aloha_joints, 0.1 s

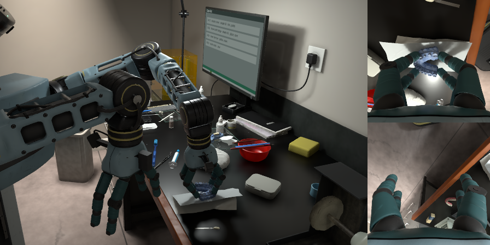R joints 111 22 -91 82 108 -100 -20, 488 -61 166, 0 0 -100, 15 99 0, 112, tips 19 -66 131, 19 66 131, -19 66 131, -19 -66 131. L joints -61 143 56 90 106 -75 82, 542 216 52, 11 9 -99, -80 -59 -14, 31, tips 19 24 131, 19 -24 131, -19 -27 131, -19 25 131. Torso joints 498. Camera 780 -491 549, -36 85 -38, 91 40 3
[-1.059, 2.502, 0.975, 1.572, 1.843, -1.305, 1.428, 0.28, 0.019, 0.024, 0.131, 0.019, -0.024, 0.131, -0.019, -0.027, 0.131, -0.019, 0.025, 0.131, 1.930, 0.377, -1.581, 1.426, 1.883, -1.738, -0.352, 1.00, 0.019, -0.066, 0.131, 0.019, 0.066, 0.131, -0.019, 0.066, 0.131, -0.019, -0.066, 0.131, 0.498]

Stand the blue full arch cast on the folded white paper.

[-1.098, 2.525, 0.962, 1.559, 1.824, -1.260, 1.441, 0.15, 0.019, 0.018, 0.129, 0.019, -0.013, 0.128, -0.019, -0.012, 0.127, -0.019, 0.013, 0.128, 1.930, 0.378, -1.581, 1.426, 1.884, -1.738, -0.352, 1.00, 0.019, -0.066, 0.131, 0.019, 0.066, 0.131, -0.019, 0.066, 0.131, -0.019, -0.066, 0.131, 0.498]
